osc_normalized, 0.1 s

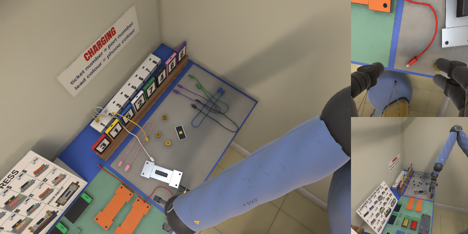R 418 -592 901, 0 0 -100, -63 -78 0, 84, tips 0 -54 176, 15 52 178, -15 53 178. Base. Camera 427 -610 1880, -8 -35 -94, -98 19 1

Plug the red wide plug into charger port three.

[-0.001, -0.006, -0.014, -0.028, -0.010, -0.111, -0.06, 0.000, 0.019, 0.000, 0.000, -0.021, 0.000, 0.000, -0.019, 0.002, 0.000, 0.000, 0.000]
